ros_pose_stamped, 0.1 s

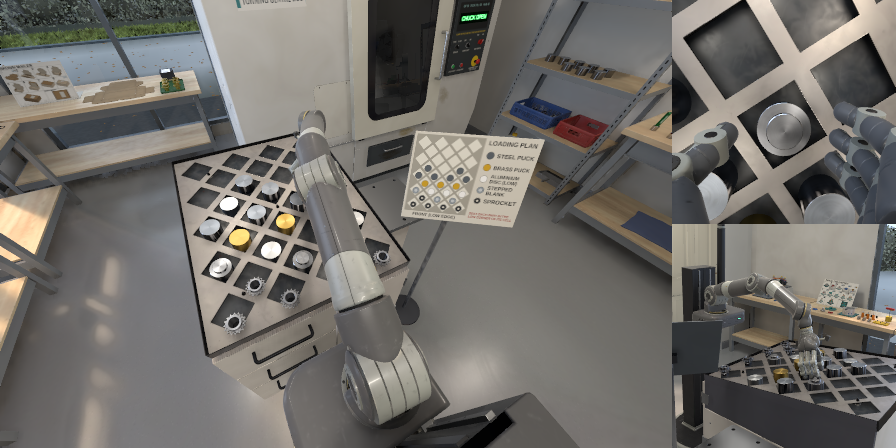R 895 -186 138, 37 0 -93, 16 -98 6, 97, tips 0 -61 176, 30 59 178, 0 59 178, -30 59 178. Base. Head -27 48. Camera 11 121 798, 60 -31 -74, -45 -89 0
pose: {position: {x: 0.8947, y: -0.1855, z: 0.1376}, orientation: {x: 0.978, y: 0.085, z: 0.190, w: 0.017}}
gripper: {position: 0.0974}
thumb: {thumb_x: 0.0000, thumb_y: -0.0613, thumb_z: 0.1759}
index: {index_x: 0.0303, index_y: 0.0593, index_z: 0.1781}
middle: {middle_x: 0.0000, middle_y: 0.0595, middle_z: 0.1778}
ring: {ring_x: -0.0303, ring_y: 0.0590, ring_z: 0.1778}
base: {forward: 0.0000, left: 0.0000, turn_left: 0.000}
head: {pan: -0.472, tilt: 0.833}

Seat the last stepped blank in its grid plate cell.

pose: {position: {x: 0.8988, y: -0.1862, z: 0.1357}, orientation: {x: 0.977, y: 0.083, z: 0.197, w: 0.017}}
gripper: {position: 0.0982}
thumb: {thumb_x: 0.0000, thumb_y: -0.0617, thumb_z: 0.1758}
index: {index_x: 0.0303, index_y: 0.0594, index_z: 0.1782}
middle: {middle_x: 0.0000, middle_y: 0.0596, middle_z: 0.1776}
ring: {ring_x: -0.0303, ring_y: 0.0591, ring_z: 0.1778}
